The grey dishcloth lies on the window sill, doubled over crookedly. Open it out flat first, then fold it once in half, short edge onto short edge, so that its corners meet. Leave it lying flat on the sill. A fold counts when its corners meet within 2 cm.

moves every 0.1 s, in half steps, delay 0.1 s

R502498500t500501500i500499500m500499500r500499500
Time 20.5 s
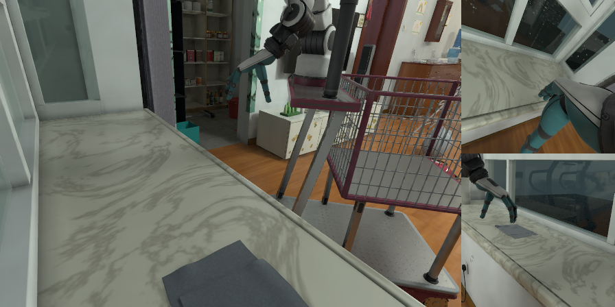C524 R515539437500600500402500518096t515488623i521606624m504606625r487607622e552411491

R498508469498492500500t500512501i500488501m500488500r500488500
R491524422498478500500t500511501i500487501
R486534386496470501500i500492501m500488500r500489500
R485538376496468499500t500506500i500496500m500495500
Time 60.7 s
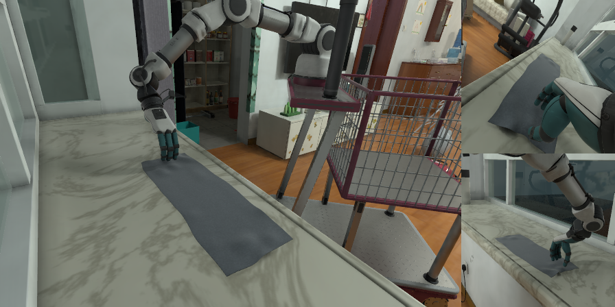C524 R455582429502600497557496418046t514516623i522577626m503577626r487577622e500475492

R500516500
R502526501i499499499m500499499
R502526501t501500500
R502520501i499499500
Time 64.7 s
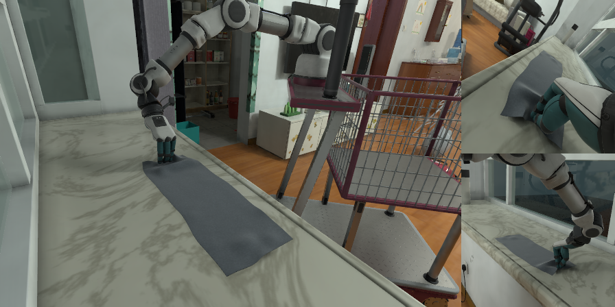C524 R455588428502600497557496418000t513541621i521544624m504544624r487547621e500480491

R502468501500502500500t503511498i500502500m500504500r500507500
R500460500500522500500t502486503i501520502m499523502r500521501
R500462502500548500500t501471504i500533501m499530502r499527501
R499470502500568500500t500466503i502532501m499531502r500529500
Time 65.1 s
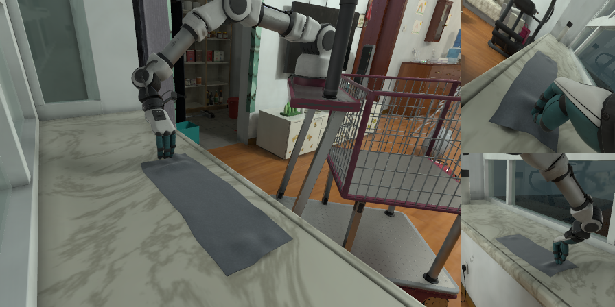C524 R455582429502600496542496409016t515531624i522562626m504563626r487565622e501470493

R499478502502582500500t500478501i499522500m500517500r501518499e512424530
R499486502502590500500m500511499r501510499
R499492504500590502500
R500498506500574502500r500502500
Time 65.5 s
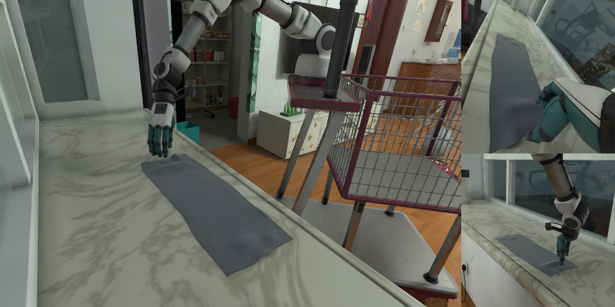C524 R454579429500600497481497402059t515510625i521584626m504583625r488584621e503456500

R503504505502552500500e469508572
R505506503504538499500e450544603
R502502501502536500500e449562608
R494496501499540502500e463560582
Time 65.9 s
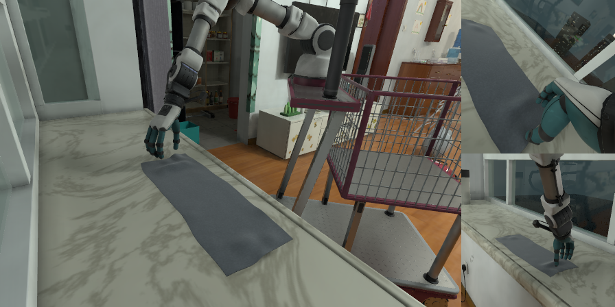C524 R455580430500600499450499414060t515509625i521584626m504584625r487585622e495462518

R498502499499548502500
R498512500500550500500t500499500i500502500m500501500r500501500
R500520500500536500500
R500526500500520502500t500496500i500504500m500504500r500504500
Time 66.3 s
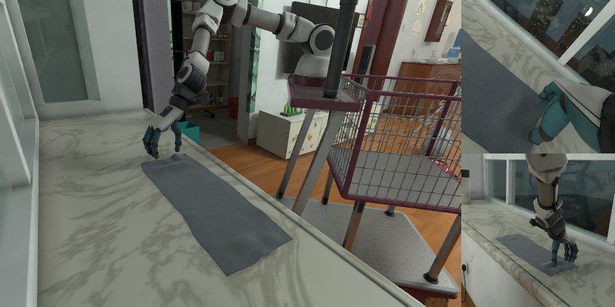C524 R454583430499600499425499434061t515509625i521585626m504585625r487586622e491473524

R502528501500508502500
R502524501t500493500i500507500m500507500r500507500
R500512502
R497502505t500491500i500508500m500508500r500508500
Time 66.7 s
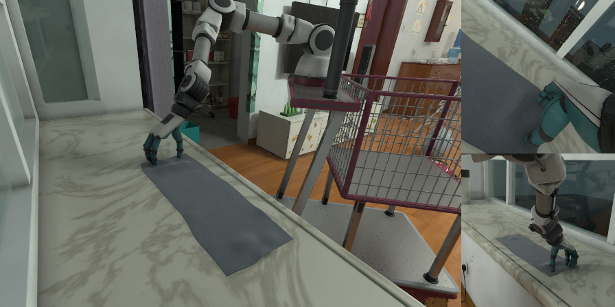C524 R454587430499600499423498437073t515503625i521592626m504591625r487592622e490477524

R496502509t500492500
R495502512t500488499i500507500m500508500r500508500
R493502514t500489498i500505500m500506500r500506500
R494502516t499487496i500507498m500509500r500509500
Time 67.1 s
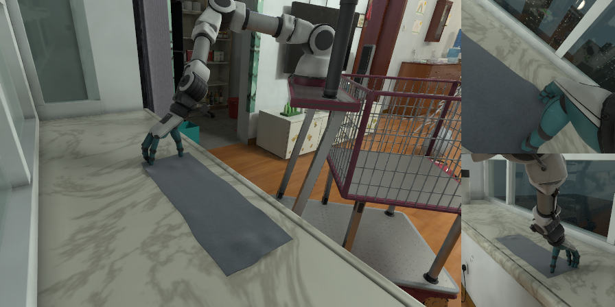C524 R452588432499600499423499437094t516491624i521601626m504599625r487601622e490477525

R492502517t499490496i500505498m500508500
R491500515m500508500
R493500514t500501501
R495500512t500505502
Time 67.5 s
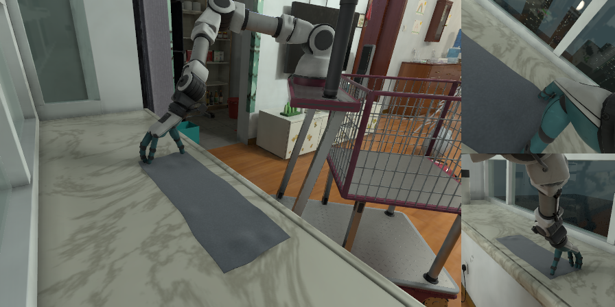C524 R450588435498600499423498437096t515482621i521602625m504608625r487607622e489477528

hold
R499494502i500505499
R500478502t500503501i500506498m499499500
R502460500500492500500t500515502i500494500m500490500r500491500
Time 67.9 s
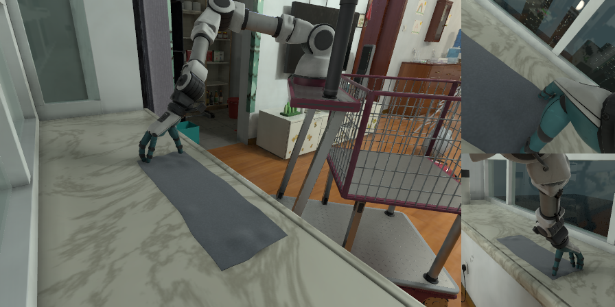C524 R450587436499600499423498437096t515487622i521604625m504609625r487607622e489477528

R507452496502466500500t500518502i500485501m500486500r500488500
R509456494502448500500t500516501i500485501r500489500
R506470492500452500500t500512500i500488500m500488500r500489500
R505484495500462500500t500512500i500488500m500488500r500488500
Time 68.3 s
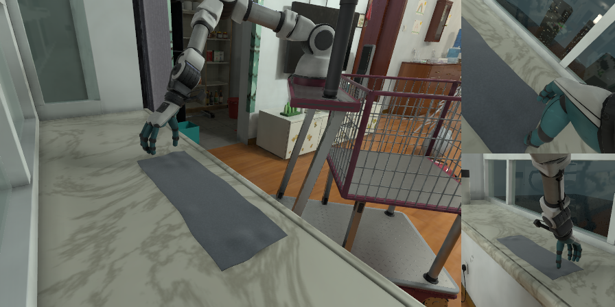C524 R451579435499600499444499417071t515506624i521589625m504594625r487594622e493463525

R505490495500468500500t500513500i500488500m500488500r500488500e558426372
R500484494500470500500t500511500i500488500m500488500r500488500e561440373
R500480494500468500500t500503500i500495500m500488500r500488500e542470415
R505490503502468500500t500502500i500495500m500495500r500495500e523494451
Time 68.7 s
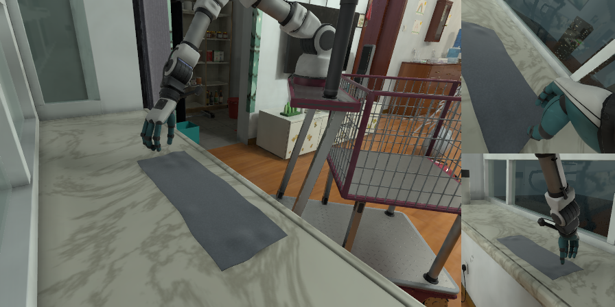C524 R451577434499600499465499406043t515519625i521575625m504578625r487578622e503452504

R509492494500448500500t500502500m500495500r500495500
R509492487500418500500t501510498i500493499m500498499
R512498489502406500500t500500499i500499500m500499500r500498500
R512502491504408499500t501510498i500494499m500497499
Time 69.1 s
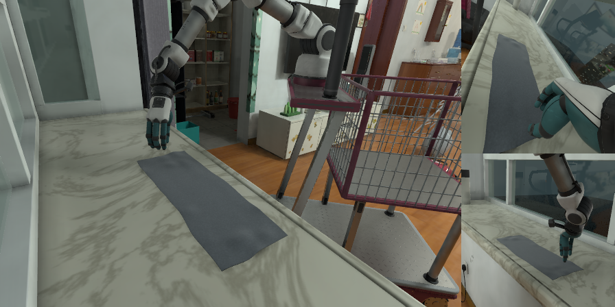C524 R453575432499600499516499401033t516524623i521570625m504574625r487573622e504458495

R509502494502424500500t499497501i500502501m500499501
R507500496502444500500i500502500m500499500
R505498497500468500500
R501498498500488500500
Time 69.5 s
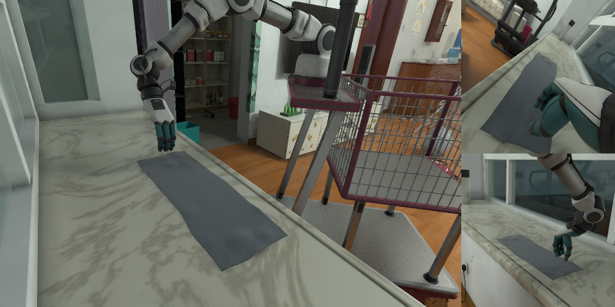C524 R454576431499600500555500416035t515522624i521572625m504573625r487573622e503468491

Rt500499500
hold
hold
R496514509498500499500
R490536519
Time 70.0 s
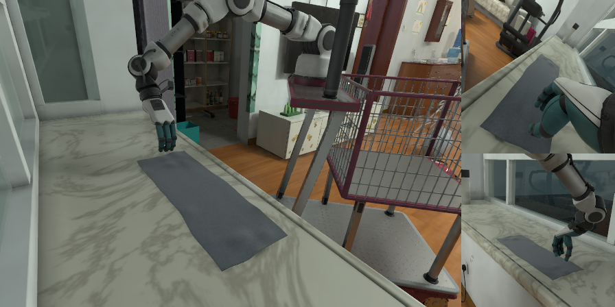C524 R454576431500600500557500418036t515521624i521573625m504573625r487573622e502471490

R487546522498500499500
R490544517498500499500e482546517
R495534512
R500526506
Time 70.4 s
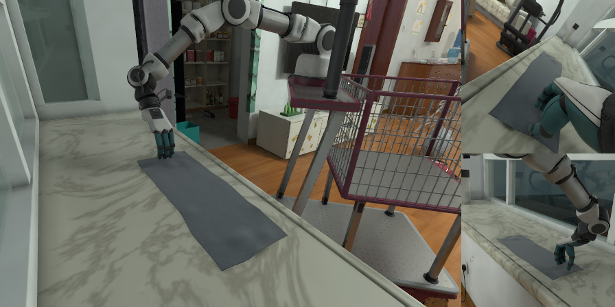C524 R451586434501600498557498418037t515521624i521573625m504573625r487573622e499479493

R500514500
Rt500502500i500499500m500498500r500497500
Rt499504500i500496500m500496500r500494500
R504508501m500496500
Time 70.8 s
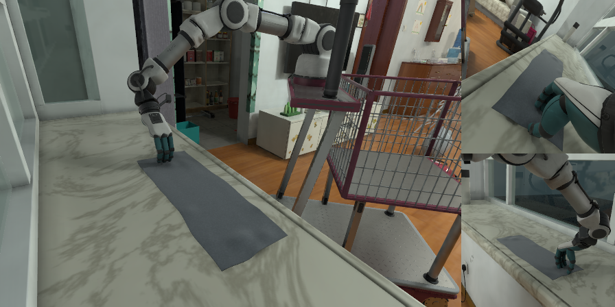C524 R451588435501600498557498418035t516522624i521572625m504572625r487572622e499480493

R504508501498500499500i500496500m500496500r500494500
Ri500496500m500496500r500494500
Rt499503500i500496500m500496500r500494500
Rt499498500i500496500m500496500r500494500
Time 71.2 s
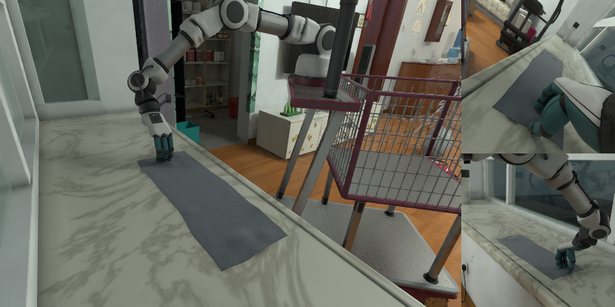C524 R450588435500600498557498418028t516524624i521567625m504567625r487564622e499480493

Ri500496500m500495500r500494500
Ri500496500r500494500
Ri500496500m500495500r500494500
Ri500495500m500495500r500494500
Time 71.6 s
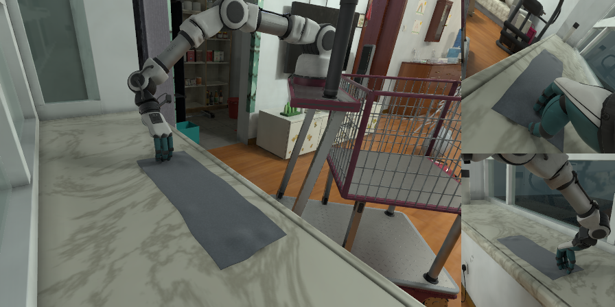C524 R451588435501600498557498418024t515523624i521563625m504562625r487557622e499480493

Ri500495500m500495500r500494500
Ri500495500m500495500r500494500
Ri500495500m500495500r500495499
Ri500495500m500495500
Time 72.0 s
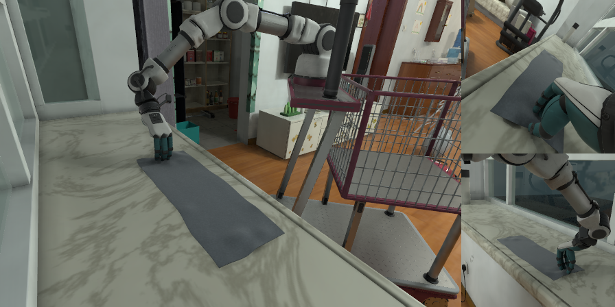C524 R451588435501600498557498418020t515522624i521557625m504556625r487549622e499480493

Ri500494500m500495500
Ri500494500m500494500r500499500
Ri500493499m500494500
Rt500506500i500496499m500498499
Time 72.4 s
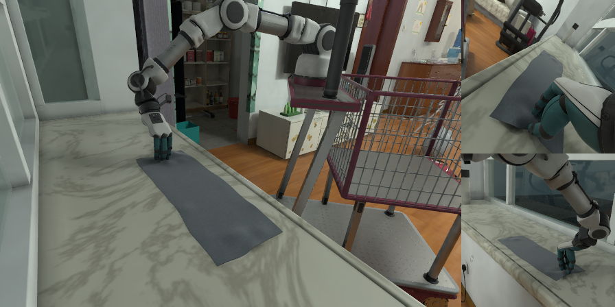C524 R451588434501600497557497418015t515521624i521551626m504551626r487547621e498480493

Rt501524495i499488495m500495497
Rt504540486i498480490m501491494
Rt506545479i497476486m501487493
Rm501488494
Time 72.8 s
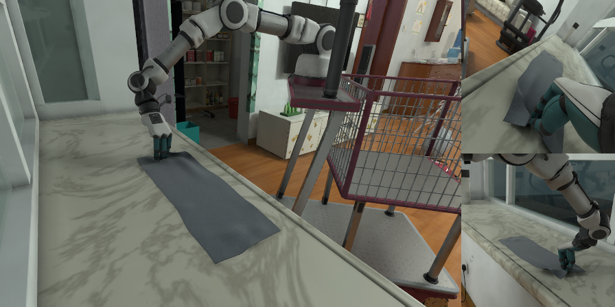C524 R451588435501600498557498418000t516535622i520543623m504547624r487547621e498480493

Ri497478486m501490495
Rt506534481
hold
Rt507534481
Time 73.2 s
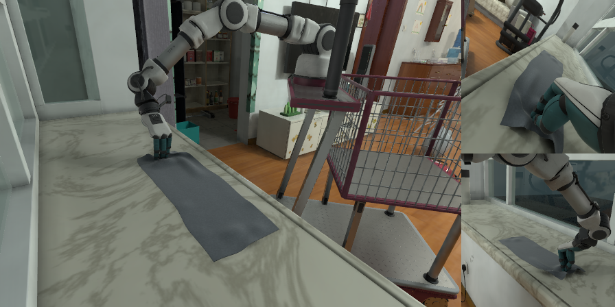C524 R451588435501600497557497418000t514540621i521544623m504542623r487547621e498481493

hold
hold
hold
R504502501
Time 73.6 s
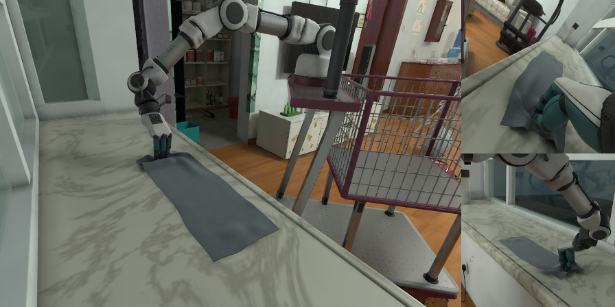C524 R450588435501600497557497418000t514541621i521545624m504543623r487547621e498481493

R504488501
R504482501
R504484499
hold
R502496500
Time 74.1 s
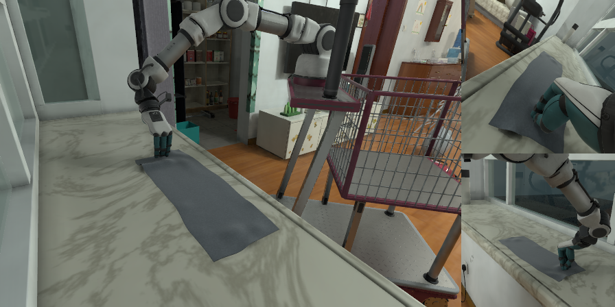C524 R451586435501600497557497418000t514542621i521546624m504543623r487547621e499479493

Rt506531482i497478487m501494495r500502500
R502484501t505526486i498484491m500497497r500504500
R500470502t502511496i500498498m499505500r500507500
R491466506500498500500t500488502i501512501m498517503r499517501
R480470511500494500500t500491503i502512502m499515503r500505500
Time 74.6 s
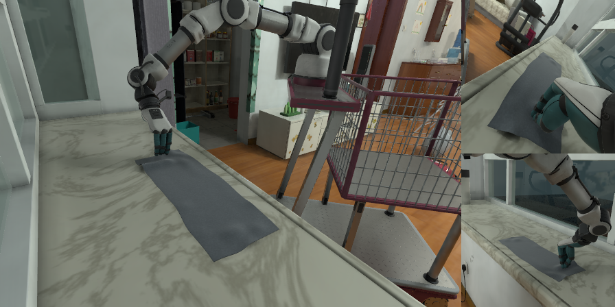C524 R451583435501600497557497418000t514543621i522549625m503547623r487552621e499476494

R482480511t500480503i501520502m500520503r500510500
Rt500478501i500524501m500521500r501517500
Rm501517500
Rt500490500r500513500
